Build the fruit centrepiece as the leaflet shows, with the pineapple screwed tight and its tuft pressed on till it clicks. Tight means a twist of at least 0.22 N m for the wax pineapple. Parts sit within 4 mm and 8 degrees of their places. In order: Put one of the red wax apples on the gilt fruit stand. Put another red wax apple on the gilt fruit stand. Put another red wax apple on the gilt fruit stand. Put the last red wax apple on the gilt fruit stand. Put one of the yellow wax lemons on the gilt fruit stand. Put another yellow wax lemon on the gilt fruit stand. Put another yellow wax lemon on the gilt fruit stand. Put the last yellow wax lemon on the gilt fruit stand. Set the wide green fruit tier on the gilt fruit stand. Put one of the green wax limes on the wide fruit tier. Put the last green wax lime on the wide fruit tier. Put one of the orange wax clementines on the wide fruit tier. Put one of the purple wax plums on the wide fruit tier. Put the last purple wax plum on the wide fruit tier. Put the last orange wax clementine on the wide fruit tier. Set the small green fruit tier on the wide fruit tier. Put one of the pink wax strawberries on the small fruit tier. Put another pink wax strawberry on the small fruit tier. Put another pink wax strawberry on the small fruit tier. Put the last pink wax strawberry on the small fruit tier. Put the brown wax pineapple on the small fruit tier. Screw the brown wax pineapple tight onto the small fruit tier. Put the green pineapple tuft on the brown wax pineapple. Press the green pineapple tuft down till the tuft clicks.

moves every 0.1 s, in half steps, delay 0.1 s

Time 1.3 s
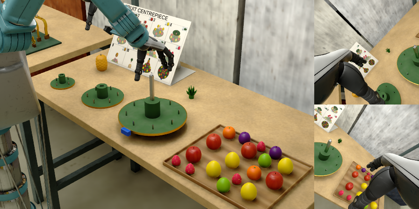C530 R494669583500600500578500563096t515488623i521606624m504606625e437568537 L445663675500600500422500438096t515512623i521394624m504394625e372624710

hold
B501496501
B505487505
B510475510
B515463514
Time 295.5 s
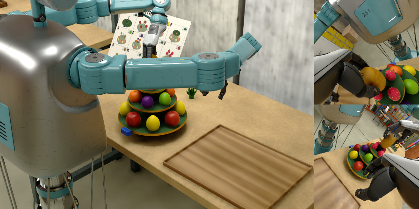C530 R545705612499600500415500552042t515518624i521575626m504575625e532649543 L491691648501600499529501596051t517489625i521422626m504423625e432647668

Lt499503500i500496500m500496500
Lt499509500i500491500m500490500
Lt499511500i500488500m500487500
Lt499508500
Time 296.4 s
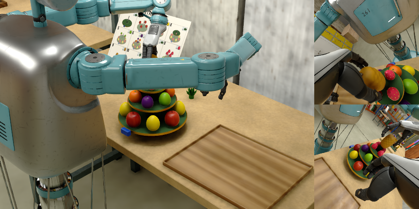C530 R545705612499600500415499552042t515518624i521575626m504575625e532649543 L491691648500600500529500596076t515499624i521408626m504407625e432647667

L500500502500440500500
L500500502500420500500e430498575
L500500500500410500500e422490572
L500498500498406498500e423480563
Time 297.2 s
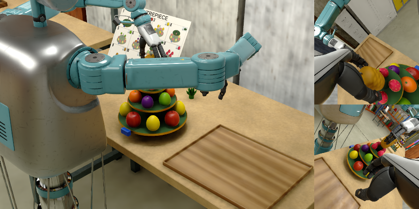C530 R545705612499600500415499552042t515518624i521575626m504575625e532648543 L491691649500600501423499564076t515499624i521408626m504407625e407637690

L498502500498420500500
L500498500498422500500
L500500500500422500500e513472481
L500500500500416500500e525494482
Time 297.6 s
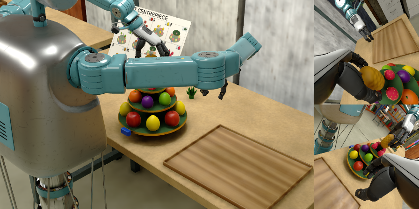C530 R545705612499600500415499552042t515518624i521575626m504575625e532648543 L491691649500600501402500518076t515499624i521408626m504407625e406624687

L502500500500408500500e538490469
L502498500500406498500e550478454
L500500498500406500500e556482444
L500498500500406500500e559488438
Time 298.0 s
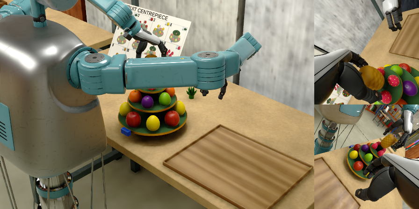C530 R545706612499600500415500552042t515518624i521575626m504575625e532648543 L491692649500600500410500456076t515499624i521408626m504407625e413622681

L500502500500404500500e562516446
Re500504498 L502498500500404500500e563552459
L500500498500406500500e561578464
L498504498500418502500e551576466
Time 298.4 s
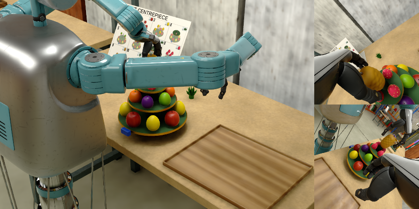C530 R545706612499600500415500552042t515518624i521575626m504575625e532649543 L491691649501600500467500406076t515499624i521408626m504407625e428630669

L498502498500434502500e539548465
L498502498500460502500
hold
hold
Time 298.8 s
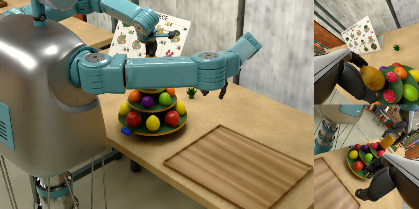C530 R545705612499600500415499552042t515518624i521575626m504575625e532649543 L491691648500600500506500400076t515499624i521408626m504407625e433636664

hold
Lt500496500m500502500
Lt500493500i500504500m500505500
hold
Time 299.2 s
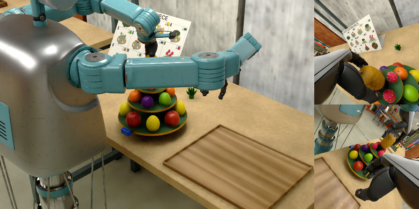C530 R545706612499600500415499552042t515518624i521575626m504575625e532649543 L491691648500600500506500400075t515498624i521408626m504408625e433636664

Lt500494500m500505500
Lt500494500i500504500m500505500
Lt500495500m500505500
Lt500495500i500504500m500505500
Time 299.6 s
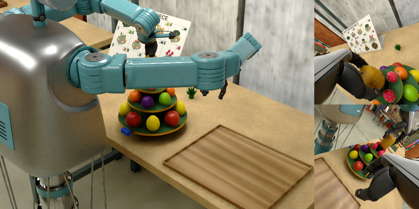C530 R545705612499600500415499552042t515518624i521575626m504575625e532649543 L491691648500600500506500400060t515489624i521413626m504415625e433636664

Lt500496500i500504500m500505500
Lt500496500m500505500
Lt500496500i501504500m500505500
Li501504500m500505500
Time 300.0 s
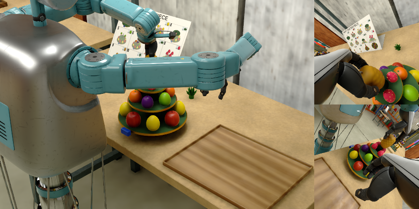C530 R545705612499600500415499552042t515518624i521575626m504575625e532649543 L491691648500600500506500400050t515485624i521418626m504421625e433636664

Lt500502500i500504500m500499500
Li500501500m500499500
L500500500500514500500t500496500i500502500m500502500
L500500500500532500500t500492499i500505499m500504499
L498500500500550500500t500491499
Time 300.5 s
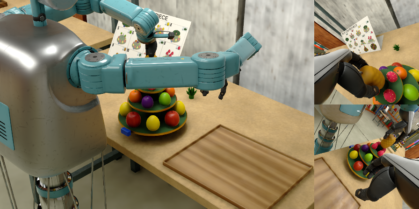C530 R545705612499600500415499552042t515518624i521575626m504575625e532649543 L491691648500600500495500400049t516484624i521420626m504421626e432635666

L500500500500564500500i500506499m500504499
L500500500500570500500
L500500500500572500500
L500500500500572500500e456516553
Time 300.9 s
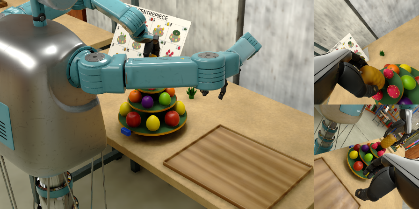C530 R545705612499600500415499552042t515518624i521575626m504575625e532649543 L491691649500600501449500414048t515484624i521420625m504422625e424634676

L500500500498572500500
L502500500498572500500
L502500498500572500500
L500500498500572500500
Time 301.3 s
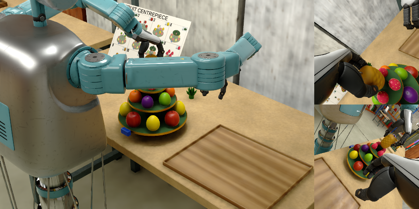C530 R545705612499600500415500552042t515518624i521575626m504575625e532649543 L491691649500600500416500446048t515484624i521421625m504422625e417637683

L500500498500572500500
L500500498500572500500e464512525
L500498498500572500500e470512520
L500498498498572500500e479516514
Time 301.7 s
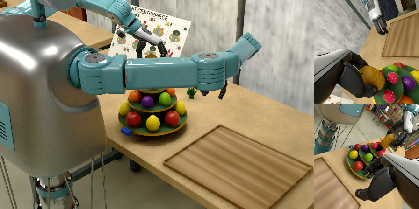C530 R545706612499600500415500552042t515518624i521575626m504575625e532649543 L491691649500600501400500502047t514484624i521421625m504422625e407641691

L500500498498572500500
L500500498500574500500
L500500498500574500500t502492500i499504500
L500500498500574500500
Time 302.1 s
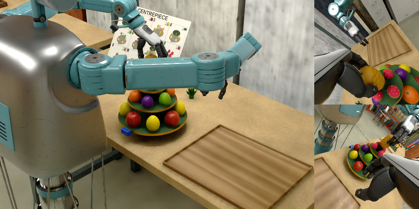C530 R545705612499600500415500552042t515518624i521575626m504575625e532649543 L491691649500600500412500547047t514484624i521421625m504422625e406645692

L500500498500572500500
L500500498502572500500
L500500498502574500500e547504467
L500500498500574500500e553496460
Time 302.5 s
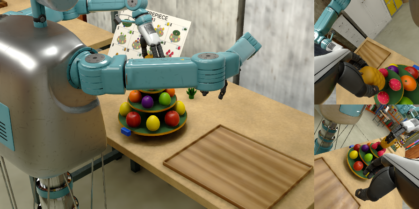C530 R545705612500600500415500552042t515518624i521575626m504575625e532649543 L491691649501600500453500588048t516485625i520422625m504423625e414651687

L500500498502574500500
L498502498502574502500
L498502498502572502500e565486435
L498500498502564502500t499491499i500503500e555474436
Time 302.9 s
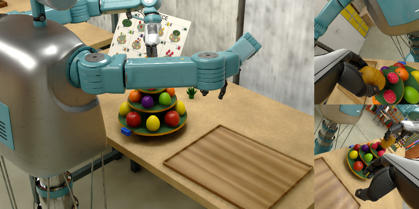C530 R545705612499600500415500552042t515518624i521575626m504575625e532649543 L491691649501600499503501600047t517485625i520422625m504423625e426650676

L498500498502552500500e544476443
L498500498502532500500e529486462
hold
hold
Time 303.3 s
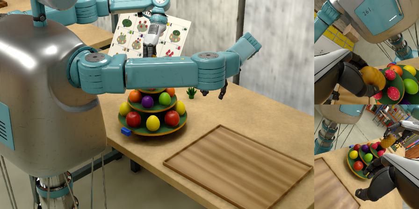C530 R545705612499600500415500552042t515518624i521575626m504575625e532649543 L491691649501600499528501596047t517485625i521422626m504423625e432647668

Lt498492499i500502500m501501500
Lt499497500i500501500m500501500
Lt500501500i500499500m500499500
hold
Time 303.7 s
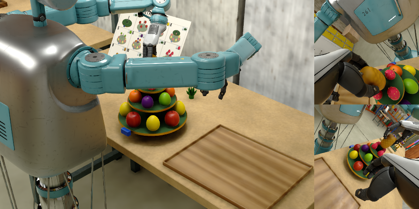C530 R545705612499600500415500552042t515518624i521575626m504575625e532649543 L491691649501600499528501596048t516486625i521422626m504423625e432647668

Lt500501500i500498500m500498500
Lt500501500i500497500m500497500
Lt500504500i500495500m500494500
Lt499510500i500490500m500489500
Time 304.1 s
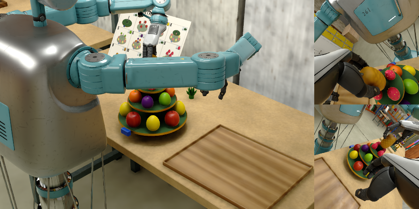C530 R545705612499600500415499552042t515518624i521575626m504575625e532649543 L491691648501600499528500596055t517489625i521419626m504420625e432647668

Lt499512499i500489500m500488500
Lt499508500
hold
hold
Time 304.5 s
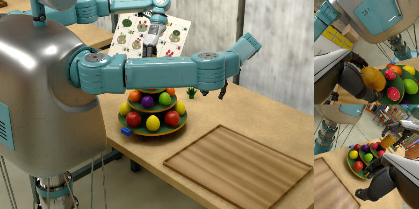C530 R545705612499600500415499552042t515518624i521575626m504575625e532649543 L491691648501600500528500596076t515500625i521408626m504408625e432647668

Lt500499500
L500500500500482500500
L500500500500458500500
L500500502500436500500
L500500502500418500500e428498575
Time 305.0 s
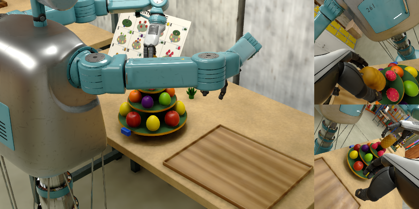C530 R545705612499600500415499552042t515518624i521575626m504575625e532649543 L491691648501600500514500599076t515499625i521408626m504408625e429648673

L500500500500408500500e423488570
L498500498498406500500e423476561
L498500498498406498500
L500500500498406498500
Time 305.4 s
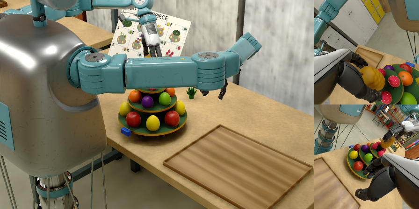C530 R545706612499600500415499552042t515518624i521575626m504575625e532649543 L491692649500600501446499584076t515499625i521408626m504408625e411643689

L500496498498412498500e461426509
L500498498498418498500e479410490
L500498498498420500500e494412475
L500500498498422500500e506438472
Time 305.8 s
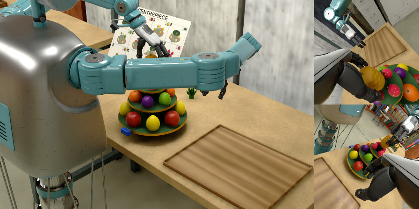C530 R545705612499600500415499552042t515518624i521575626m504575625e532649543 L491691649500600501407500536076t515499625i521408626m504408625e406626688

L500502500498420500500e515476481
L500498500500414500500e528488478
L500498500500408500500e541484463
L502500500500406500500e552480450
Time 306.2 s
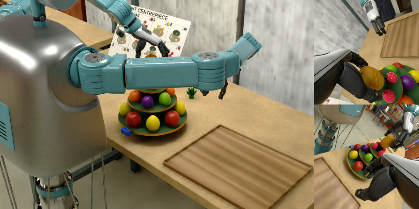C530 R545705612499600500415500552042t515518624i521575626m504575625e532649543 L491691648499600500403499477076t515499625i521408626m504408625e411621682

L502500500500406500500e556482442
L502498500502406500500
L500502498502406500500e562524448
L500500498500406500500e561560464
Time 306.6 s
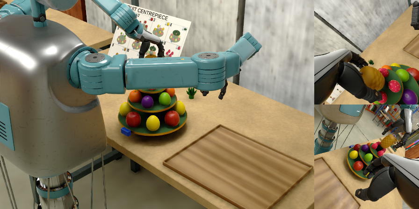C530 R545705612499600500415500552042t515518624i521575626m504575625e532649543 L491691649500600500439500421076t515499625i521408626m504408625e423621671

L500502500500408500500e558580468
L498502500500420502500e549572467
L496502498500438502500
L498502498500464502500
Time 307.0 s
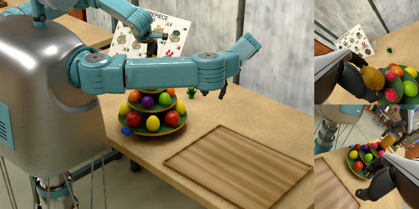C530 R545705612499600500415500552042t515518624i521575626m504575625e532649543 L491691648500600500496500400076t515499625i521408626m504408625e432634665

hold
hold
hold
Lt500499500i500502500m500503500
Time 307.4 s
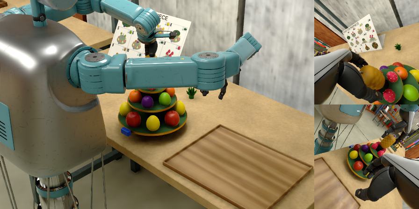C530 R545705612499600500415500552042t515518624i521575626m504575625e532649543 L491691648499600500506500400076t515499625i521408626m504408625e433635663

Lt500496500i500504500m500505500
Lm500505500
Lt500496500i500504500m500505500
Lt500496500i500504500m500505500
Li500504500m500505500
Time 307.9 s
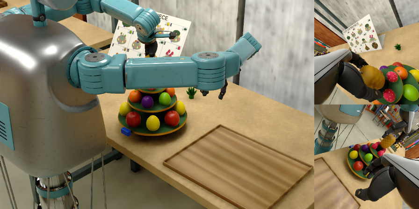C530 R545705612499600500415499552042t515518624i521575626m504575625e532649543 L491691648499600500506500400067t516495625i521412626m504413625e433635663

Lt500496500i500504500m500505500
Lt500496500i501504500m500505500
Li501504500m500505500
Lt500496500i500505500m500505500
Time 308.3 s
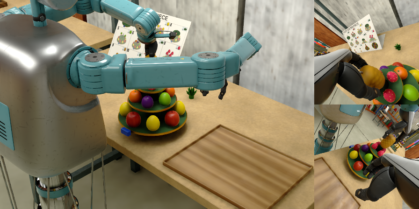C530 R545705612499600500415499552042t515518624i521575626m504575625e532649543 L491691648499600500506500400056t516490625i521418626m504420625e433635663

Lt500496500i500505500m500499500
Lt500496500i499500500m500499500
Lt500496500i500499500
Lt500496500
L500500500500502500500t500496500
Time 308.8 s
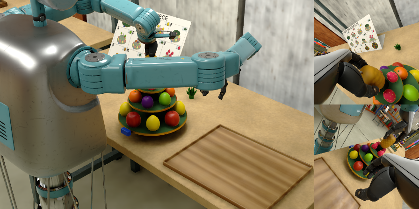C530 R545705612499600500415499552042t515518624i521575626m504575625e532649543 L491691648499600500506500400051t516485625i521418626m504420625e433635663

L500500500500518500500t499500500
L500500500500536500500t500497500i500503500m500502500
L500500502500554500500t500493499i500506500m500503500e473500540
L500500502500566500500e466508550
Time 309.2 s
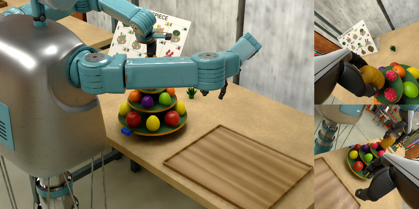C530 R545705612499600500415499552042t515518624i521575626m504575625e532649543 L491691648499600500483500402049t516484625i521419626m504420625e430634668

L500500500500570500500t500492498i500505499m500504499
L500500500500572500500t500492499i500505499
L500500500498572500500
L500500500498572500500
